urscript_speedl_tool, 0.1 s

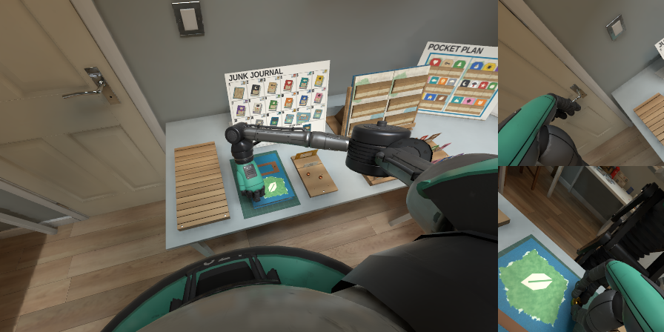R 24 562 273, 0 100 0, 38 0 -93, 7, tips 15 37 123, 24 59 125, 5 59 124, -10 40 61, -21 39 55. L -363 73 242, 0 100 0, 25 0 -97, 96, tips 15 12 123, 21 -106 124, 4 -106 125, -13 -107 122, -28 -104 102. Base. Head -14 54. Camera 580, 1 83 56, 100 -1 0

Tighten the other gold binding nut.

speedl(in_tool([0.000, 0.000, 0.000, 0.00, 0.02, 1.96]), a=5) # right
rq_move(255) # right
set_thumb([-0.009, -0.025, 0.019]) # right
set_index([-0.005, 0.016, 0.009]) # right
set_middle([0.000, 0.000, 0.000]) # right
set_ring([-0.004, 0.010, -0.010]) # right
set_little([-0.001, 0.002, -0.012]) # right
speedl(in_tool([0.000, 0.000, 0.000, 0.00, 0.00, 0.00]), a=5) # left
rq_move(0) # left
set_thumb([0.000, 0.000, 0.000]) # left
set_index([0.000, 0.000, 0.000]) # left
set_middle([0.000, 0.000, 0.000]) # left
set_ring([0.000, 0.000, 0.000]) # left
set_little([0.000, 0.000, 0.000]) # left
set_base([0.000, 0.000, 0.00])
set_head([0.00, 0.00])
